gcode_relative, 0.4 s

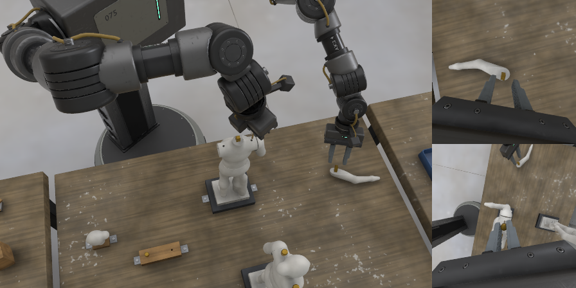R 568 -14 418, 4 24 -97, 100 -10 1, 11. L 729 273 65, 32 -30 -90, -83 -54 -12, 34. Base. Camera 793 -386 1149, -31 34 -89, 71 70 2

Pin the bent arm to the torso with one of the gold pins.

T1 G91 G1 X-0.4 Y-0.9 Z-9.6 A0.1 B-0.3 C0.0 S0.0
